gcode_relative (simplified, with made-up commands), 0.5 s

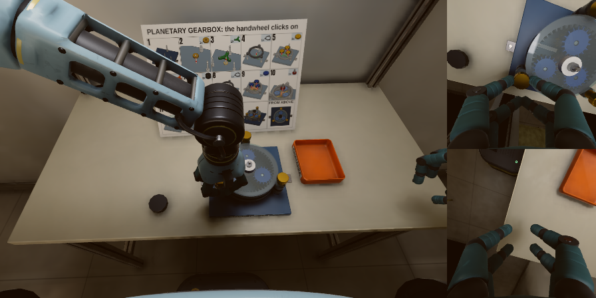R 301 -432 137, 0 0 -100, 94 35 0, 27, tips 19 -22 131, 19 22 131, -19 22 131, -19 -22 131. L 329 -4 98, 1 0 -100, 28 -96 1, 19, tips 18 18 130, 19 -17 130, -19 -4 126, -19 6 126. Base. Head -1 56. Camera 126 -4 537, 56 -1 -83, -2 -100 0

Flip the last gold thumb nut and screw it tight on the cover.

T1 G91 G1 X-0.4 Y-0.1 Z0.0
T2 G91 G1 X9.0 Y16.2 Z0.0 A0.2 B0.0 C-59.2 S4.2
T2 M100 (thumb) -0.1 0.1 1.2
T2 M100 (index) 0.0 -1.3 1.4
T2 M100 (middle) 0.0 -0.8 1.4
T2 M100 (ring) 0.0 1.3 1.4
